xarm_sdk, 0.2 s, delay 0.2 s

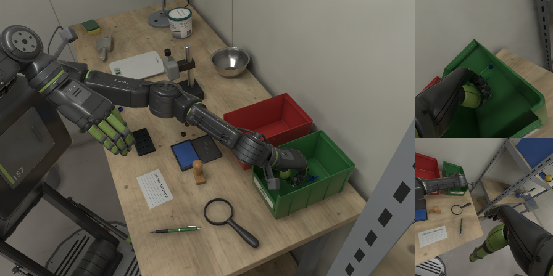R 361 31 1256, 0 0 -100, 100 0 0, 96, tips 15 -12 123, 21 106 124, 4 106 125, -13 107 122, -28 104 102. L 743 277 940, 14 11 -98, -79 -59 -18, 3, tips 15 -39 124, 24 -56 125, 6 -58 125, -10 -40 61, -21 -40 55. Camera 757 -324 1754, -28 61 -74, 93 37 -5
right.set_servo_cartesian([360.5, 30.5, 1255.5, -179.9, 0.0, 89.9])
right.set_gripper_position(850)
right.move_thumb(14.9, -12.0, 123.1)
right.move_index(21.1, 105.6, 124.2)
right.move_middle(3.9, 106.3, 125.3)
right.move_ring(-12.6, 106.7, 121.6)
right.move_little(-28.2, 104.3, 102.2)
left.set_servo_cartesian([742.7, 277.5, 940.1, -169.9, 0.1, -53.0])
left.set_gripper_position(25)
left.move_thumb(14.8, -38.8, 124.1)
left.move_index(24.3, -55.8, 125.5)
left.move_middle(5.9, -57.5, 125.1)
left.move_ring(-9.7, -39.9, 61.4)
left.move_little(-20.9, -39.9, 55.4)

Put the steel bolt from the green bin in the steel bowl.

right.set_servo_cartesian([360.3, 30.4, 1255.6, -180.0, 0.0, 89.9])
left.set_servo_cartesian([747.0, 276.7, 1001.6, -169.9, 0.1, -53.0])
left.set_gripper_position(0)
left.move_thumb(15.9, -45.8, 121.9)
left.move_index(23.3, -51.8, 124.1)
left.move_middle(5.8, -54.9, 123.7)
left.move_ring(-9.7, -39.9, 58.4)
left.move_little(-21.2, -40.7, 52.2)
